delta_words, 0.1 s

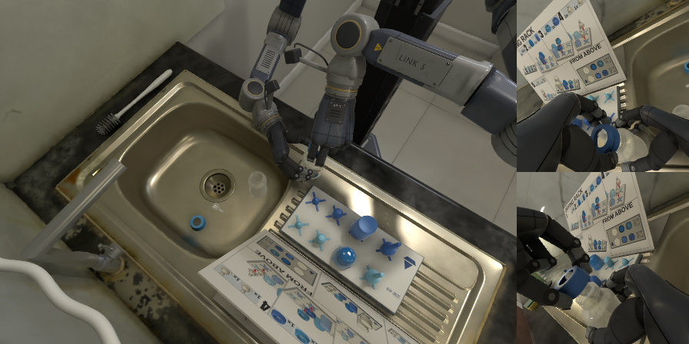R 116 623 306, 91 26 -33, -34 0 -94, 48, tips 16 15 125, 20 77 126, 4 78 126, -12 80 122, -28 74 109. L 112 557 306, 0 100 0, 24 0 97, 37, tips 14 -19 124, 24 -70 126, 6 -71 126, -10 -43 55, -22 -42 51. Base. Camera 835, -3 91 41, 100 4 0

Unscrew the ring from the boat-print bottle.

R right 0 tipaway 0 open 4t500498500i500503500m500503500r500503500l500503500 L up 7 cw 3 close 15t500486498i499506499m500508498r500500500l501500500 B500500500
